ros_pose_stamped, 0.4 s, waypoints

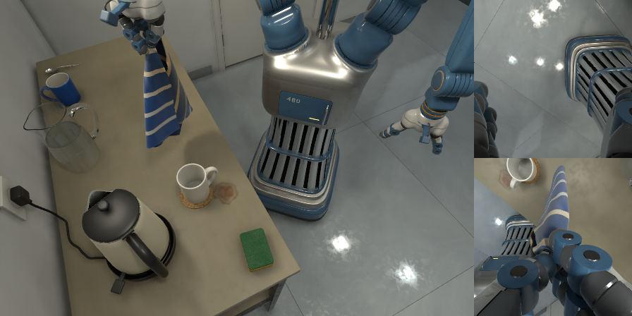R 502 -316 1216, 0 0 -100, -11 -99 0, 0, tips 0 -3 115, 21 5 118, -20 7 119. L 290 330 872, 0 0 -100, 0 -100 0, 115, tips 0 72 116, 15 -71 117, -15 -71 117. Camera 951 52 1584, -51 -22 -83, -33 94 -4
right_pose: {position: {x: 0.5023, y: -0.3160, z: 1.2162}, orientation: {x: -0.999, y: 0.053, z: 0.000, w: 0.000}}
right_gripper: {position: 0.0000}
right_thumb: {thumb_x: 0.0000, thumb_y: -0.0026, thumb_z: 0.1148}
right_index: {index_x: 0.0210, index_y: 0.0050, index_z: 0.1180}
right_middle: {middle_x: -0.0201, middle_y: 0.0065, middle_z: 0.1188}
left_pose: {position: {x: 0.2902, y: 0.3301, z: 0.8717}, orientation: {x: 1.000, y: 0.000, z: 0.000, w: 0.000}}
left_gripper: {position: 0.1146}
left_thumb: {thumb_x: 0.0000, thumb_y: 0.0720, thumb_z: 0.1156}
left_index: {index_x: 0.0152, index_y: -0.0706, index_z: 0.1173}
left_middle: {middle_x: -0.0152, middle_y: -0.0706, middle_z: 0.1173}

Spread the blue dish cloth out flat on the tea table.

right_pose: {position: {x: 0.5023, y: -0.3160, z: 1.2163}, orientation: {x: -0.999, y: 0.053, z: 0.000, w: 0.000}}
right_thumb: {thumb_x: 0.0000, thumb_y: 0.0022, thumb_z: 0.1116}
right_index: {index_x: 0.0151, index_y: 0.0019, index_z: 0.1169}
right_middle: {middle_x: -0.0151, middle_y: 0.0016, middle_z: 0.1168}
